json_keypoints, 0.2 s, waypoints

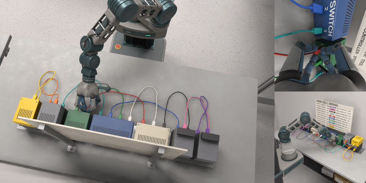R 645 -136 58, 70 -1 -72, 50 -71 49, 17, tips 0 -23 156, 13 0 151, 0 12 151, -24 0 156. Base. Camera 927 152 1248, -33 -5 -94, -17 98 1
{"arm": {"points": [561.7, -135.3, 144.2, 636.2, -123.1, 49.2, 654.4, -149.3, 67.1], "thumb": [0.0, -23.1, 155.8], "index": [12.7, 0.0, 151.3], "middle": [0.0, 12.5, 151.1], "ring": [-23.7, 0.0, 156.5]}, "base": [0.0, 0.0, 0.000]}

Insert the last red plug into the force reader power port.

{"arm": {"points": [554.9, -135.5, 144.0, 617.6, -106.1, 37.3, 659.7, -166.6, 78.9], "thumb": [0.0, -50.1, 156.8], "index": [40.7, 0.0, 156.3], "middle": [0.0, 40.4, 156.1], "ring": [-48.7, 0.0, 156.5]}}
